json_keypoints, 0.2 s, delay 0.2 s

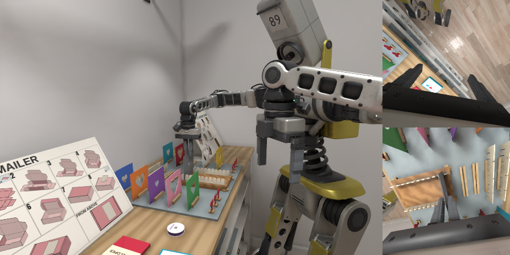R 382 -321 137, 0 0 -100, 81 -59 0, 10. L 320 240 252, 0 0 -100, 0 100 0, 110. Base. Camera 642 678 441, -26 -95 -17, -96 27 -2
{"right": {"points": [381.8, -321.0, 256.8, 370.0, -312.3, 136.8, 394.0, -329.8, 136.9]}, "left": {"points": [319.7, 240.0, 372.0, 319.8, 304.9, 252.0, 319.8, 174.9, 252.1]}, "base": [0.0, 0.0, 0.000]}

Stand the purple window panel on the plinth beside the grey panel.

{"right": {"points": [381.5, -320.1, 281.3, 369.7, -311.5, 161.2, 393.8, -329.2, 161.3]}, "left": {"points": [319.6, 240.1, 372.0, 319.7, 305.0, 252.0, 319.7, 175.0, 252.1]}, "base": [0.1, 0.0, 0.000]}
